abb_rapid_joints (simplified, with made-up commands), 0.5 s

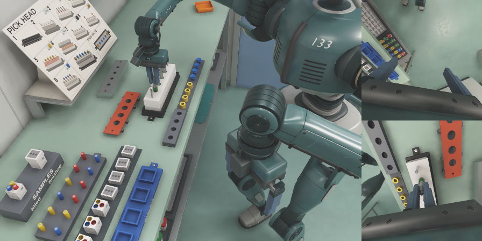R joints 106 78 -112 113 -89 83 -11, 389 -376 109, 0 1 -100, 70 -71 0, 11. L joints 99 46 -77 96 -81 109 -128, 466 229 265, 0 0 -100, 0 100 0, 110. Torso joints 429. Base. Camera 745 491 822, -33 -63 -70, -86 51 -6
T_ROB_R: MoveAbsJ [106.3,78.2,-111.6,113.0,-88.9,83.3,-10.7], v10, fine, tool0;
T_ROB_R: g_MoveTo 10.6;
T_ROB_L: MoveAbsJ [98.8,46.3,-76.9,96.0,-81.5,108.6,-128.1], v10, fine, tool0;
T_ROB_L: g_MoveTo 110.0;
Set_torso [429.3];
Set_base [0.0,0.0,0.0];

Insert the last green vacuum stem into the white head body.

T_ROB_R: MoveAbsJ [103.7,77.6,-112.6,112.6,-90.7,80.2,-10.3], v50, fine, tool0;
T_ROB_R: g_MoveTo 25.6;
Set_base [-0.1,-0.1,0.0];
